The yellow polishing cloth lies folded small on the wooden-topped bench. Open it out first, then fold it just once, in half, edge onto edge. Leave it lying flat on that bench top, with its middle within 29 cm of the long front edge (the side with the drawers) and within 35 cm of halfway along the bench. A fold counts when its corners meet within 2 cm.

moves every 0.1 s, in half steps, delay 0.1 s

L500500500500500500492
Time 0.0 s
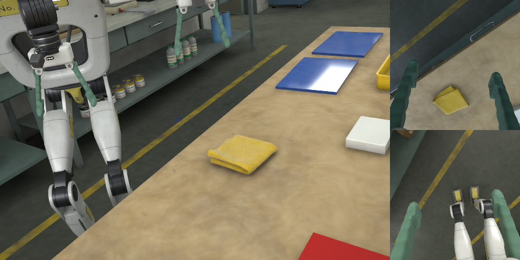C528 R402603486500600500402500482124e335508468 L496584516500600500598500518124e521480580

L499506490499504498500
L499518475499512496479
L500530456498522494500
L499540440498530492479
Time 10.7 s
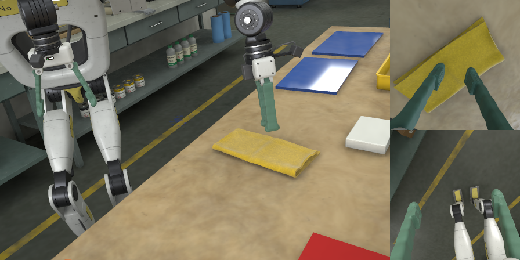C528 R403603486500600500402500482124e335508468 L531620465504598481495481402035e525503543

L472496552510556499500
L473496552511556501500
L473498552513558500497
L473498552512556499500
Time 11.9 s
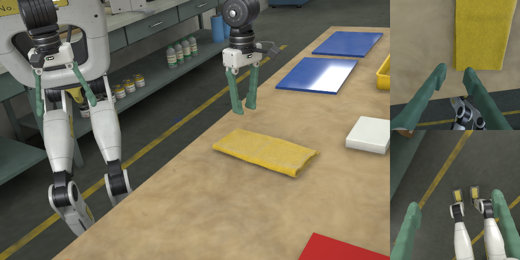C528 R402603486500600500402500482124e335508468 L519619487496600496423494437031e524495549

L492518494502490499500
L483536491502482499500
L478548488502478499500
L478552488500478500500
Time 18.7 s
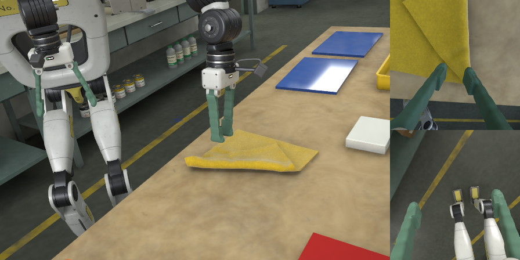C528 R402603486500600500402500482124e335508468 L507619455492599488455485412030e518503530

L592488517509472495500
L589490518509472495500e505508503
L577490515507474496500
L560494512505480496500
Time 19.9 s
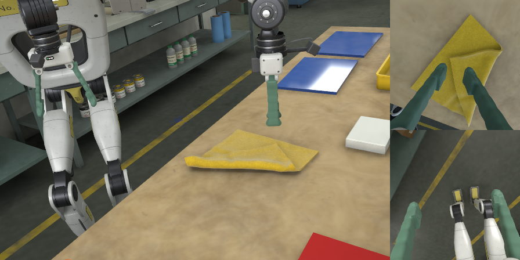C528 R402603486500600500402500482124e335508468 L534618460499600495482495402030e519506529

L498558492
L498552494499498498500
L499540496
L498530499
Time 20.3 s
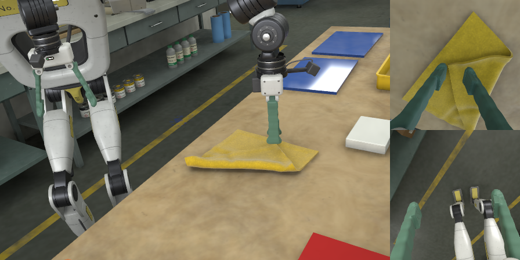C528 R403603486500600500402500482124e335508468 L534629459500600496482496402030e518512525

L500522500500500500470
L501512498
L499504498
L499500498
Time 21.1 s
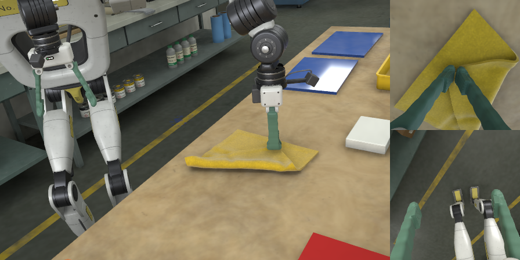C528 R402603486500600500402500482124e335508468 L533633458500600496482496402002e517514523

L499486496
L499482496
L499482498
L499488498
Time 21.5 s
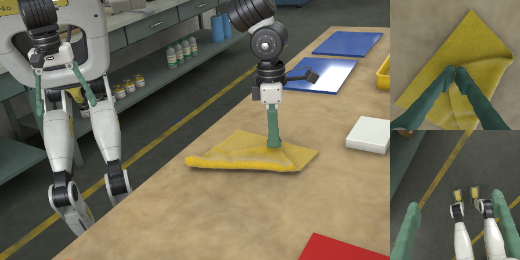C528 R402603486500600500402500482124e335508468 L533630457500600496483496402002e517513524

hold
hold
hold
hold
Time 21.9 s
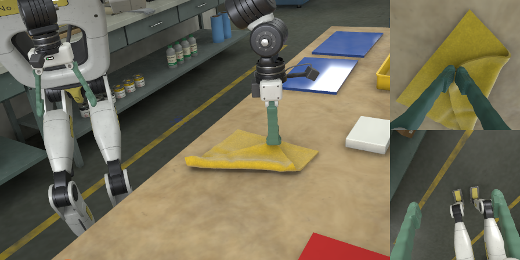C528 R402603486500600500402500482124e335508468 L533629457500600496482496402002e517512524

hold
hold
hold
hold
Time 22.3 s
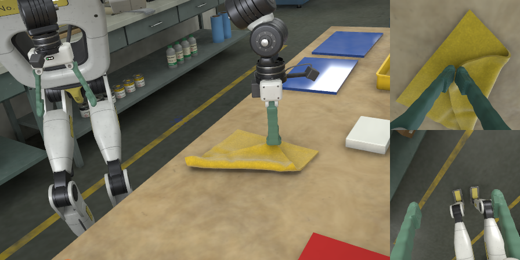C528 R402603486500600500402500482124e335508468 L533629457500600496482496402002e517512524

hold
hold
L497480488494502500500
L492458473489502499500
L487448456485500500500
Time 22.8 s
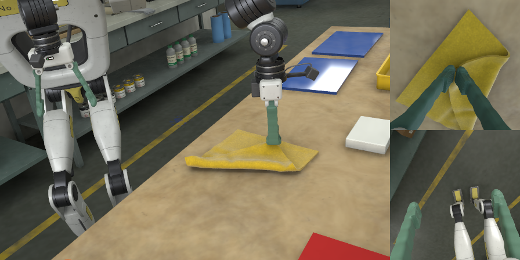C528 R403603486500600500402500482124e335508468 L533626455500600493482493402002e517510525

L483450441484500501500
L479462427485502500500
L476478419485500500500
L475496416485500500500
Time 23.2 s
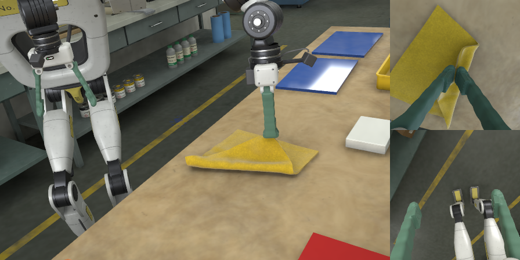C528 R402603486500600500402500482124e335508468 L529617441500598482481482403002e514508522

L476510417485500500500
L477526421485500500500
L480536425485500498500
L482544439485502498500
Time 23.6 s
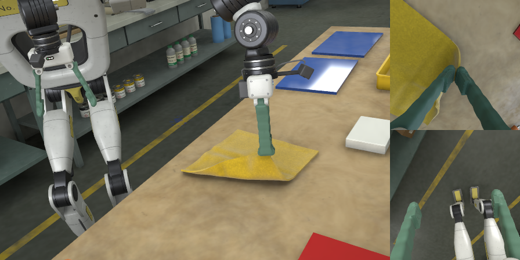C528 R402603486500600500402500482124e335508468 L524619426499596474482474405002e509513515

L487548454487500500500
L492546471490500501500
L497538484
L500522494
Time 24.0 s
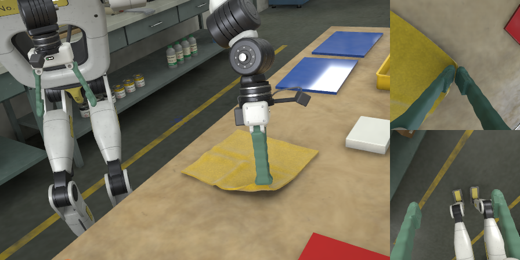C528 R402603486500600500402500482124e335508468 L521630414499594466481466408002e506523508

L499508498
hold
hold
L501500502
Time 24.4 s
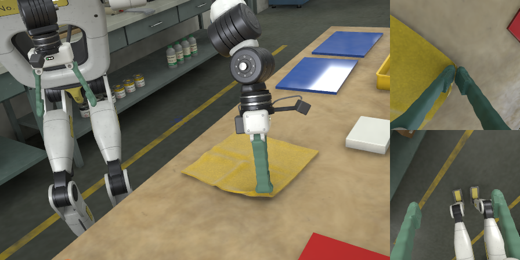C528 R402603486500600500402500482124e335508468 L521632414500594465481466408002e506524508

hold
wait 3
L500500500500500500528
hold
hold
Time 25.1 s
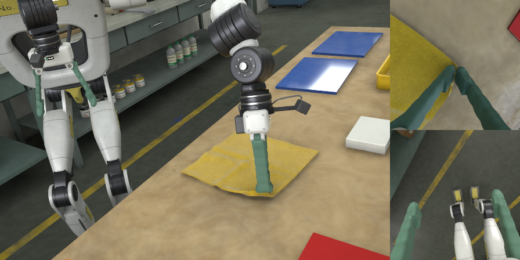C528 R402603486500600500402500482124e335508468 L521632414499594465481466408007e506524508

hold
hold
hold
L500498500
hold
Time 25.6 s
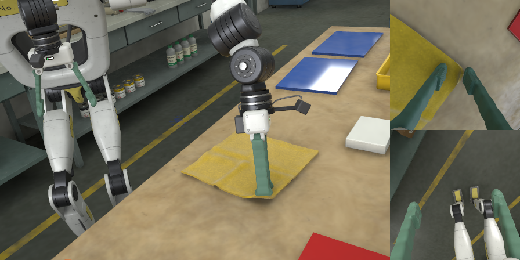C528 R402603486500600500402500482124e335508468 L521632414499594465481466408030e506524508

L501488502
L500468506
L504452513500494500500e519468522
L510450528505484503500
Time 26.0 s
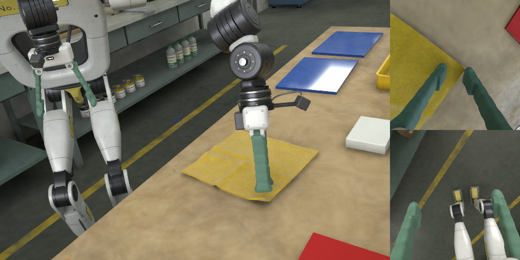C528 R403603486500600500402500482124e335508468 L521628415500594465481466408030e507521510

L519450544510472505500
L530454558515458508500
L534458567517448509497
L535460571518444511500
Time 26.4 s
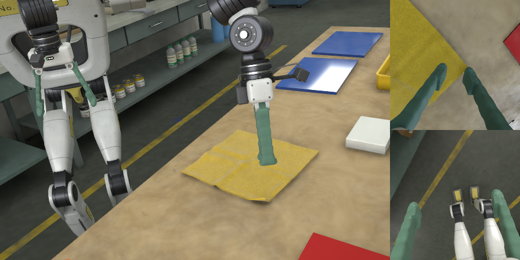C528 R402603486500600500402500482124e335508468 L526616426504596472507472404030e512512517

L536460573520444511500
L536460573520444511500
L535462571520444511500
L535464569520446511500
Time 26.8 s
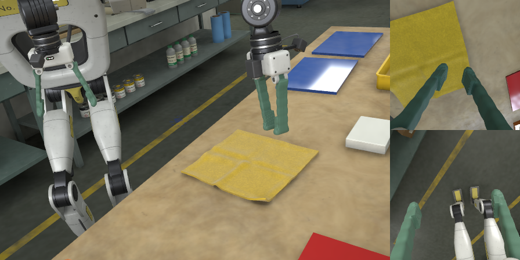C528 R402603486500600500402500482124e335508468 L533608440504599485544484411027e513508521

L528468561517454509500
L521474544514464506500
L512484528509476504500
L505494511
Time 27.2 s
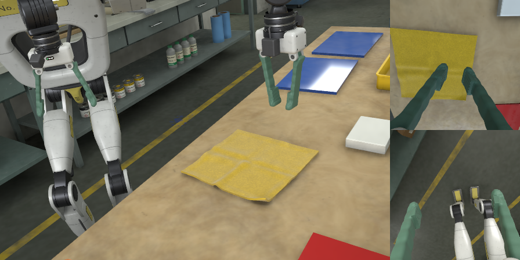C528 R403603486500600500402500482124e335508468 L539601452501600497572498431027e513506522

hold
L501500502502500499500
hold
L504510499
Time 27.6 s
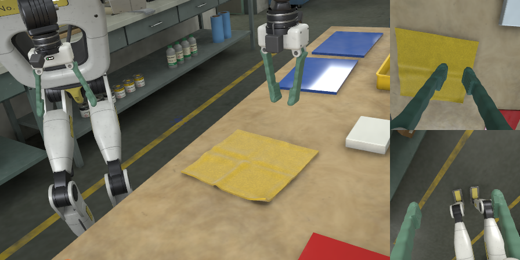C528 R403603486500600500402500482124e335508468 L540600454500600499575499434027e513506521

L512530497
L522554496
L532574495
L536588494502500499500
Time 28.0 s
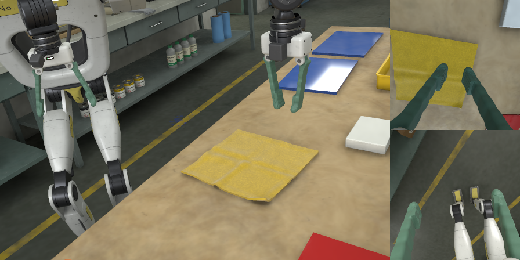C528 R402603486500600500402500482124e335508468 L543609453500600500575500434027e512513518

L535590492
L533584492
L527570494
L520554496e489558482
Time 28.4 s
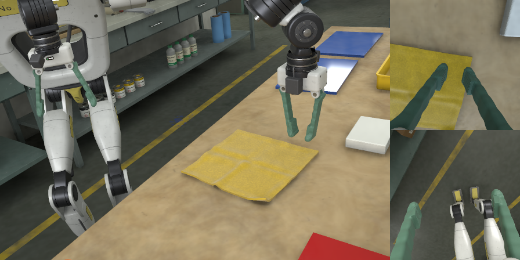C528 R402603486500600500402500482124e335508468 L550626452500600501575501434027e510525512

L512540497e493544490
L504526499500498500473e495522497
L501512502e501504502
L499508502e503500503
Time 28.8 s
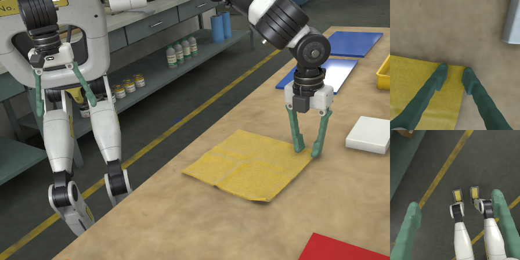C528 R402603486500600500402500482124e335508468 L552635452500600501576501435024e507534509

Le503500503
L499504502
hold
L499502502
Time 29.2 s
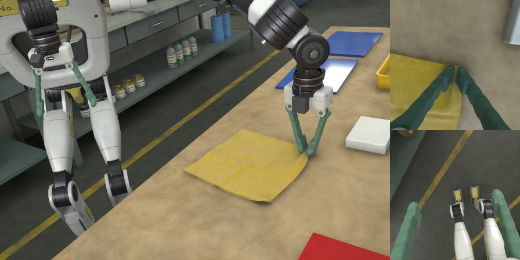C528 R402603486500600500402500482124e335508468 L552635452500600501576501435003e508533509

L497496503
L497488503
L497482503
L496482501
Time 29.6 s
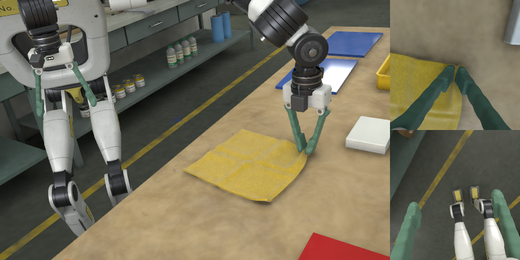C528 R403603486500600500402500482124e335508468 L552634452500600501576501435003e509532510

L498490501
hold
hold
hold
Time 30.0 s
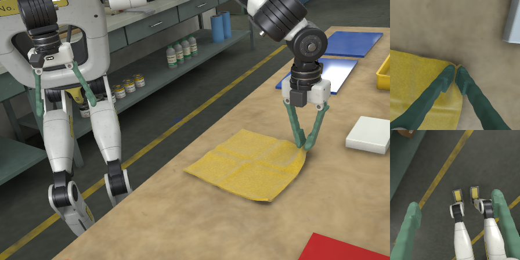C528 R402603486500600500402500482124e335508468 L551632453500600501576501435003e509530511

hold
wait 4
L499498502
L493482510496500495500
L484462517491500490500e559446574
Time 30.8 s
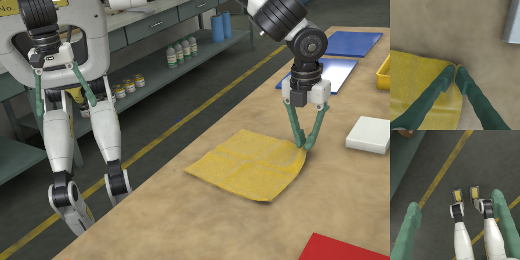C528 R403603486500600500402500482124e335508468 L551631453501600501576500435003e512527514

L479450521488502489500e563450586
L478450525489502491500
L474454526491500490500
L466462533490500488500
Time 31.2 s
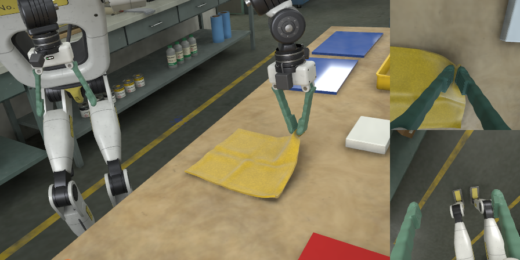C528 R402603486500600500402500482124e335508468 L547621458509599492575488435003e524517533

L460468541488500487500
L454472549488500487500
L449476554488500487500
L448490557488502487500
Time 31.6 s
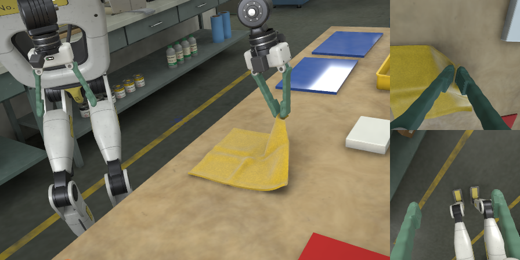C528 R403603486500600500402500482124e335508468 L537613468520596483573473437003e531514551

L446508558487502485500
L448524557487500483500
L453538553485500484500
L462548542487500485500
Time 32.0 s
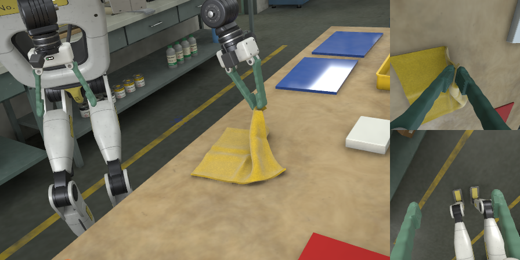C528 R402603486500600500402500482124e335508468 L526616480532590472568457440003e534518560

L473552529488500489500e502526493
L484548515491500492500e501526489
L494542508496500495500
L499528502
